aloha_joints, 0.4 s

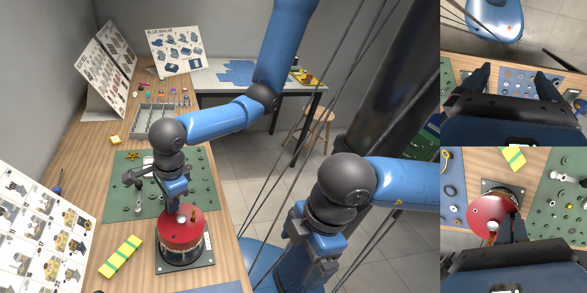R joints -33 5 93 0 -98 -170, 403 -7 131, -1 0 -100, 39 -92 0, 9. L joints -10 -47 141 0 -94 10, 159 202 192, 0 0 -100, 0 100 0, 94. Torso joints 845. Base. Camera 407 399 645, -22 -76 -61, -97 21 9
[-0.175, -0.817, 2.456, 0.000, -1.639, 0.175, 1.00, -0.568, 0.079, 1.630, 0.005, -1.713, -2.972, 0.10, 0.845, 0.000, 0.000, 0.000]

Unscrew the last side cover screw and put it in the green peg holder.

[-0.174, -0.815, 2.456, 0.000, -1.641, 0.174, 1.00, -0.567, 0.083, 1.625, 0.005, -1.711, -2.974, 0.26, 0.845, 0.000, 0.000, 0.000]
